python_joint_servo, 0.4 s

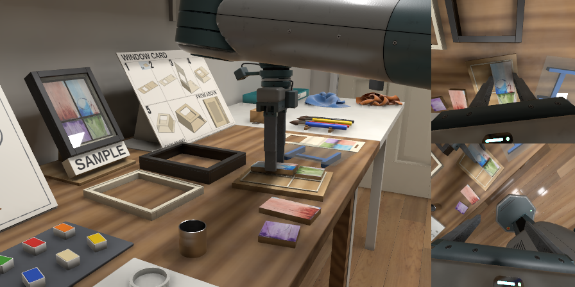R joints 147 14 -99 132 -40 62 -30, 273 -2 232, 0 0 -100, -76 -65 0, 128. L joints 97 4 -96 92 -81 87 93, 536 -82 34, -4 6 -100, 10 -99 -6, 55. Torso joints 559. Base. Camera 243 695 297, 48 -84 -26, -87 -49 -1
right.servo_j([2.563, 0.237, -1.729, 2.306, -0.701, 1.090, -0.525])
right.gripper.move(0.128)
left.servo_j([1.701, 0.070, -1.684, 1.612, -1.407, 1.523, 1.625])
left.gripper.move(0.055)
torso.move(0.559)
base.move(0.000, 0.000, 0.000)

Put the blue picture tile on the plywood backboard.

left.servo_j([1.696, 0.095, -1.682, 1.661, -1.448, 1.480, 1.652])
left.gripper.move(0.048)
